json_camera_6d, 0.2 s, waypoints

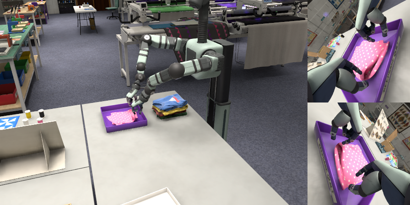R -150 16 1880, 5 90 44, -75 33 -58, 15, tips 13 20 104, 13 59 105, 5 36 62, -8 33 56. L -110 70 1766, 5 89 45, 99 0 -12, 12, tips 12 -22 104, 13 -57 105, 6 -36 62, -8 -34 55. Base. Camera 893, -3 -90 -44
{"right": {"position": [-0.150, 0.016, 1.880], "rotation": [0.663, 0.300, -0.686, -0.746, 0.330, -0.578], "gripper": 0.015, "thumb": [0.013, 0.020, 0.104], "index": [0.013, 0.059, 0.105], "middle": [0.005, 0.036, 0.062], "ring": [-0.008, 0.033, 0.056]}, "left": {"position": [-0.110, 0.070, 1.766], "rotation": [0.106, -0.451, 0.886, 0.993, -0.001, -0.120], "gripper": 0.012, "thumb": [0.012, -0.022, 0.104], "index": [0.013, -0.057, 0.105], "middle": [0.006, -0.036, 0.062], "ring": [-0.008, -0.034, 0.055]}, "base": [0.000, 0.000, 0.000]}

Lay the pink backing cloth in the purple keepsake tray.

{"right": {"position": [-0.149, 0.003, 1.875], "rotation": [0.664, 0.303, -0.684, -0.747, 0.321, -0.582], "gripper": 0.016, "thumb": [0.013, 0.020, 0.104], "index": [0.012, 0.059, 0.105], "middle": [0.005, 0.036, 0.062], "ring": [-0.008, 0.033, 0.056]}, "left": {"position": [-0.108, 0.059, 1.760], "rotation": [0.107, -0.446, 0.889, 0.993, 0.007, -0.117], "gripper": 0.014, "thumb": [0.013, -0.021, 0.104], "index": [0.013, -0.058, 0.105], "middle": [0.006, -0.036, 0.062], "ring": [-0.008, -0.033, 0.055]}, "base": [0.000, -0.001, 0.000]}
